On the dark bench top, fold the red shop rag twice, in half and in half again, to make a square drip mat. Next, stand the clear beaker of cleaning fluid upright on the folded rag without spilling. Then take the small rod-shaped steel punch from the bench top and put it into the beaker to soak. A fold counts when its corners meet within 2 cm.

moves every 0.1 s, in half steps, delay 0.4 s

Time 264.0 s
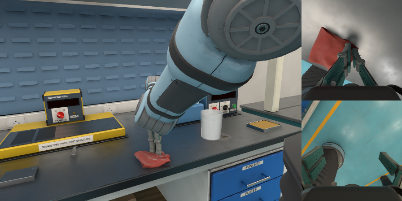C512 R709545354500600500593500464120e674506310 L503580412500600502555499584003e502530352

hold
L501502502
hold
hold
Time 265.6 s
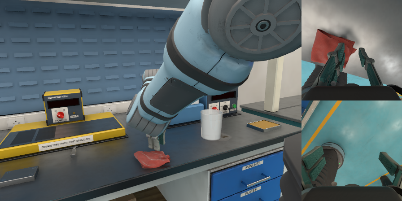C512 R709545354500600500593500464120e674506310 L505574413504600504568494573034e499529352

L503496497499516502500
hold
L500500500
L500500500500500500500
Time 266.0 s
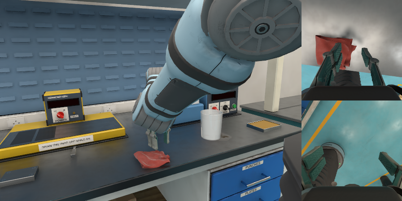C512 R709545355500600500593500464120e674506310 L506573413501600501584498554048e502528353

L500502500499500502483
L502506499494502510500
L502512499490504517467
L502516499489504520500
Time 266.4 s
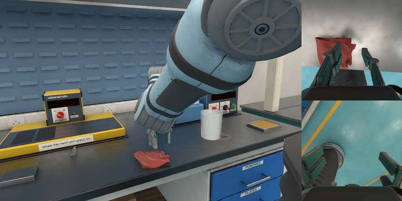C512 R709545354500600500593500464120e674506310 L507572412500600500588500548048e503528354

L504516499491504521500
L504518499494504516500
L502522499497502511500
L499520498
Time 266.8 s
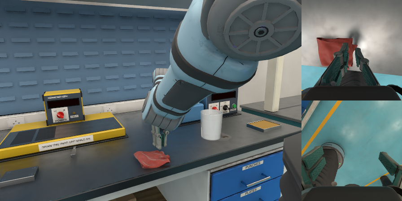C512 R709545354500600500593500464120e674506310 L507574412492600495588510546013e507528356

L500514500501500502500
L500508500
L500504500499500502493
L498506501493500512500
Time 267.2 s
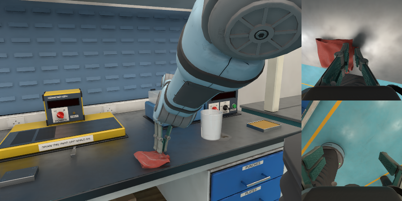C512 R709545354500600500593500464120e674506310 L507579412482598490588521544014e514528358

L496506499489500522500
L498502499492500517500
L499502498496500507500
hold
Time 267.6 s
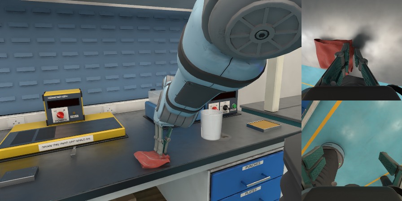C512 R709545354500600500593500464120e674506310 L507580412479597489587523544007e515528358

hold
hold
hold
L496504499507500488504
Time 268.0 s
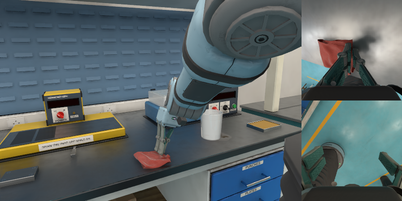C512 R710545354500600500593500464120e674506310 L507580412470594485584533542003e521524361

L493504498513500473500
L493504496516500469500
L493502498514500469500
L493502498514500467500
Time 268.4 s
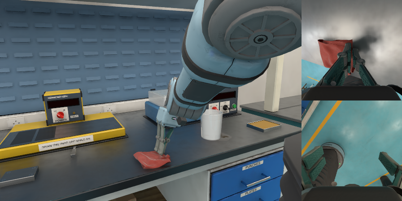C512 R710545354500600500593500464120e674506310 L507580412471595485585532542003e521524361

L495502497516500467500
L495500497514500469500
L495500497512500470518
L502496501508500477500
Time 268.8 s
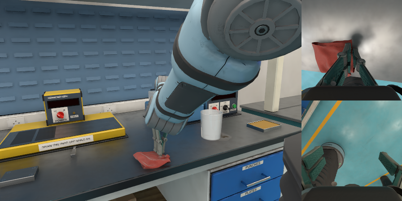C512 R709545354500600500593500464120e674506310 L506580411493600497589508545004e509530355

L510494506504500486500
hold
L504502501
hold
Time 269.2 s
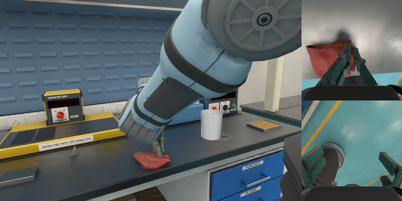C512 R709545354500600500593500464120e674506310 L505579411514599507588484544011e496531348

hold
L495504497499500502488
L491508496498500507500
L493508498492500517500
L500506500487500527500
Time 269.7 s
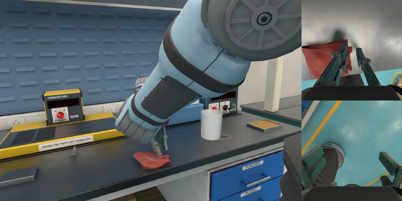C512 R709545354500600500593500464120e674506310 L507579412518598508588481544022e494531347

L505506503484500531500
L507506502484500531500
L505504503486500531500
L505504503486500531500
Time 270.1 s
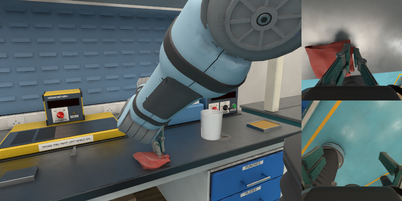C512 R709545354500600500593500464120e674506310 L505580411511599506589487544009e496531348

L505504503486500531500
L504502501487500528497
L502502499490500524500
L498502499491500519500
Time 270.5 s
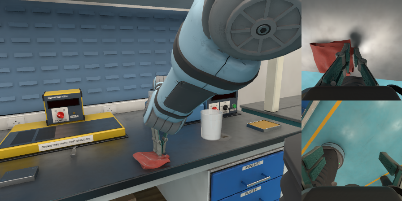C512 R710545354500600500593500464120e674507310 L506580412490599494589512544009e509529355

L496494501496500509500
L500488500503500497512
L502482501510500485500
L504480501514500475529
